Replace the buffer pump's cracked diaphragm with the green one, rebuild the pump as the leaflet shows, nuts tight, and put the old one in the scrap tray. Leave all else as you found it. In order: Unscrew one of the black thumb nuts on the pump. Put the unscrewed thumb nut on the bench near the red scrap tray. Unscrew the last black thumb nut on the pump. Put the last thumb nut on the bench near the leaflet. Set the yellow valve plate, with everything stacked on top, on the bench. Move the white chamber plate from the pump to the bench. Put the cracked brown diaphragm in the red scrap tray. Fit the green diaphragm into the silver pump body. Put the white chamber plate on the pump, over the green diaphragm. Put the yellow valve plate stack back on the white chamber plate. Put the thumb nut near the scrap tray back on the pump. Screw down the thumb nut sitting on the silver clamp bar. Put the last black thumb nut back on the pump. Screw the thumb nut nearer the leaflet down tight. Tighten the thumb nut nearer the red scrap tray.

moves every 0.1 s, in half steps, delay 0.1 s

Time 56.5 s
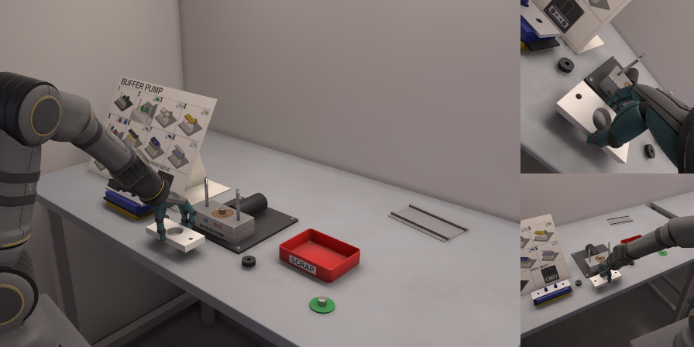C522 R452642509500600500566500575051t513508605i520572605m505572605e420546428

R502524499t501515499i499490500m500494500
Rt499499500i501500500m500501500
R502502499t499499500i502501500m501501500
Rt499499500i501502500m500502500
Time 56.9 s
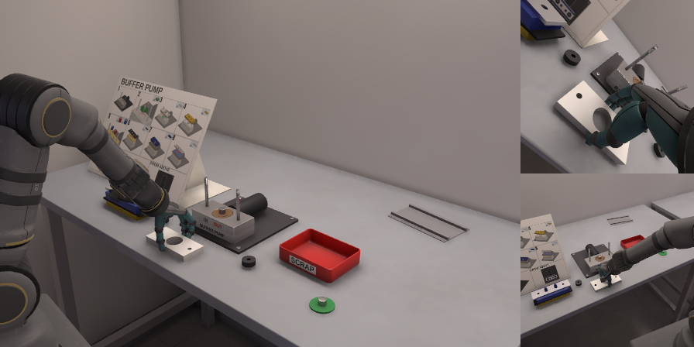C522 R452645509500600500567500575056t514506605i520574605m505574605e421547430

Rt499499500i500502500m500502500
Rt500496499i500505500m500506500
Rt500489499i499510500m499511500
Rt500491499i498509500
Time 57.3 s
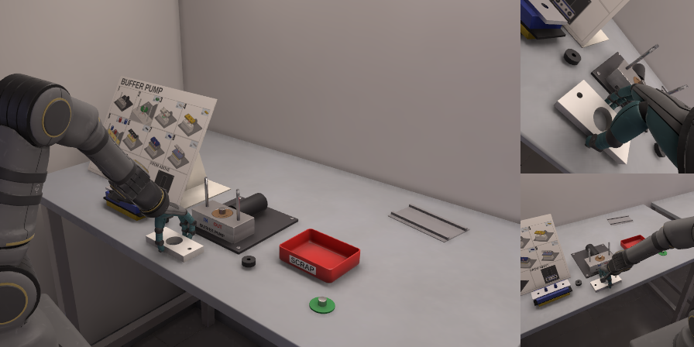C522 R452645509500600500567500575065t513502604i520579605m505580605e421547430

Rt499496500i498504500m499505500
Ri499498500m499499500
Rt500502500i499496500m500496500
Ri500496500m500495500
hold
